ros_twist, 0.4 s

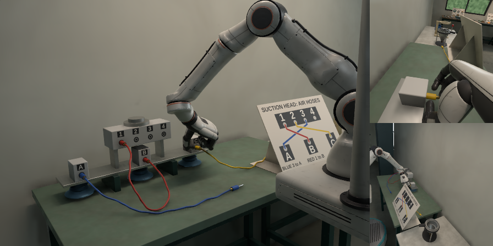R 676 144 89, 45 -3 -89, -10 -99 -2, 16, tips 23 41 155, 24 95 156, 9 62 98, -14 58 88, -31 55 80. Base. Camera -464 816 490, 86 -46 -21, -48 -87 -4

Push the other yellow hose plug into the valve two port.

twist: {linear: {x: -0.054, y: -0.003, z: 0.047}, angular: {x: 0.00, y: 0.00, z: 0.00}}
gripper: {position: 0.016}
thumb: {thumb_x: 0.000, thumb_y: 0.000, thumb_z: 0.000}
index: {index_x: 0.000, index_y: -0.002, index_z: 0.000}
middle: {middle_x: 0.002, middle_y: -0.001, middle_z: 0.007}
ring: {ring_x: 0.000, ring_y: -0.002, ring_z: 0.008}
little: {little_x: 0.002, little_y: 0.000, little_z: 0.008}
cmd_vel: {linear: {x: 0.000, y: 0.000}, angular: {z: 0.000}}
